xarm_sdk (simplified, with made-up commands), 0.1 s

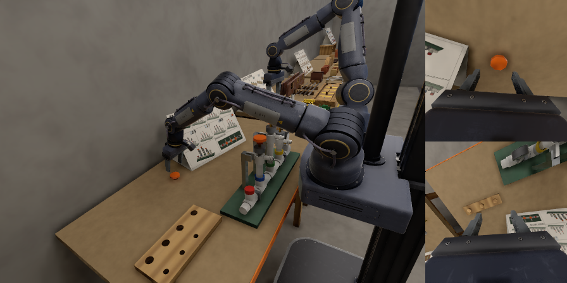R 418 -283 286, 1 0 -100, 27 96 0, 64. L 704 214 76, 26 0 -97, 0 100 0, 72. Base. Camera 19 824 628, 53 -72 -45, -83 -55 -9
right.set_servo_cartesian([417.6, -282.9, 286.4, 179.8, 0.4, 164.3])
right.set_gripper_position(498)
left.set_servo_cartesian([703.6, 213.9, 75.9, -179.9, 15.0, 179.9])
left.set_gripper_position(559)
base.move(0.0, 0.0, 0.0)

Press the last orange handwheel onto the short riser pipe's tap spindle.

right.set_servo_cartesian([433.9, -334.8, 282.6, 180.1, 0.4, 164.0])
left.set_servo_cartesian([703.7, 214.4, 76.4, -179.9, 15.0, 179.9])
base.move(-0.1, 0.0, 0.0)
